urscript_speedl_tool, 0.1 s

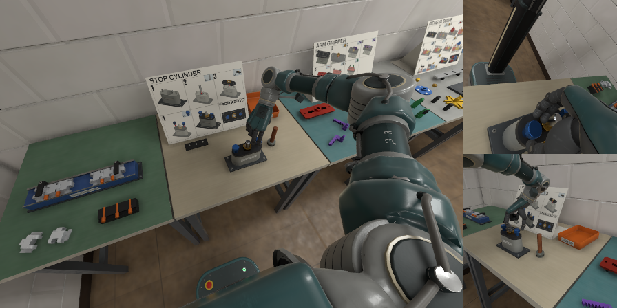R 111 542 455, -1 100 0, -46 -1 -89, 33, tips 15 23 124, 24 71 125, 6 71 125, -10 41 66, -22 39 60. Base. Head -20 55. Camera 671, 0 82 57, 100 0 0

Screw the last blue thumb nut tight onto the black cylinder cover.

speedl(in_tool([0.000, 0.000, 0.000, 0.00, -0.01, -2.01]), a=5)
rq_move(165)
set_thumb([0.000, 0.000, 0.000])
set_index([0.000, 0.000, 0.000])
set_middle([0.000, 0.000, 0.000])
set_ring([0.000, 0.000, 0.000])
set_little([0.000, 0.000, 0.000])
set_base([0.000, 0.000, 0.00])
set_head([0.00, 0.00])
